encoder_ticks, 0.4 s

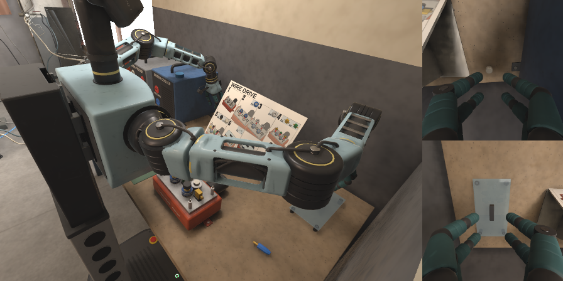R joints 102 65 -103 75 -85 90 100, 516 -453 978, 0 0 -100, 0 100 0, 40, tips 19 -28 131, 19 28 131, -19 28 131, -19 -28 131. L joints 108 30 -125 72 -74 58 120, 629 209 934, 25 -3 -97, 11 99 0, 29, tips 18 23 131, 19 -23 131, -19 -23 131, -19 23 131. Torso joints 686. Base. Camera -104 -562 1456, 55 59 -58, 76 -65 6
3211,2789,881,2902,1083,3070,3181,40,19,-28,131,19,28,131,-19,28,131,-19,-28,131,3274,2393,628,2867,1204,2713,3417,29,18,23,131,19,-23,131,-19,-23,131,-19,23,131,686,0,0,2048

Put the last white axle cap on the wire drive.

3212,2790,881,2902,1083,3070,3180,40,19,-28,131,19,29,131,-19,28,131,-19,-28,131,3218,2354,637,2787,1208,2692,3371,30,18,23,131,19,-23,131,-19,-23,131,-19,23,131,686,0,0,2048
